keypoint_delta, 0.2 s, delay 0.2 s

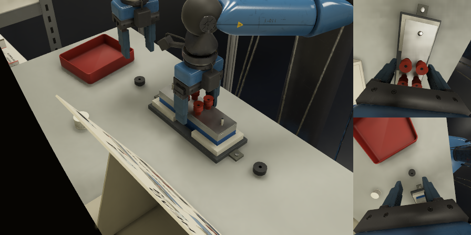R -88 501 801, 0 100 0, 86 1 50, 53. L 49 558 649, 0 100 -1, 76 1 65, 79. Base. Camera 608, 1 67 74, 100 -1 0

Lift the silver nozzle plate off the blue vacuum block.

R500500500500500500500500500 L496501504489499490512499510 B500500500
